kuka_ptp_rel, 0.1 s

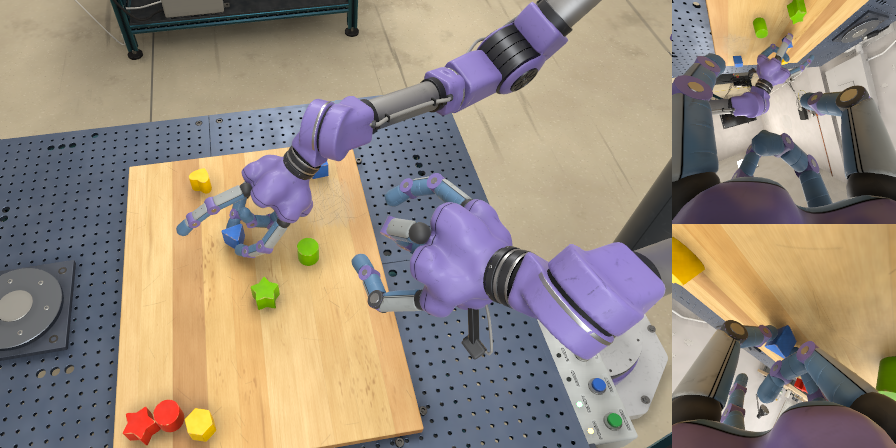R joints 32 17 67 25 -69 -57, 817 -481 47, 63 -21 -75, 32 95 0, 31, tips 0 -26 179, -26 0 113, 0 24 178, -109 0 179. L joints 60 -19 45 79 -100 -98, 756 -198 307, 6 -88 -47, 86 28 -42, 70, tips 0 45 178, 110 0 179, 0 -44 179, 26 0 114. Camera 1074 81 899, -39 -44 -81, -75 66 0

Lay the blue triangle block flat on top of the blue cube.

R: GRIP(15.9)
L: GRIP(69.7)
